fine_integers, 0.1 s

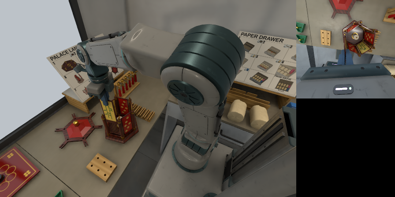R 452 66 1105, 0 0 -100, 24 -97 0, 3. Base. Camera 101 339 1525, 34 -63 -70, -87 -49 1
45179,6582,110502,-31167,-3825,53,280,0,0,0

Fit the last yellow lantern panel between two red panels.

45216,6529,106468,-31181,-3813,16,0,6,-1,-2
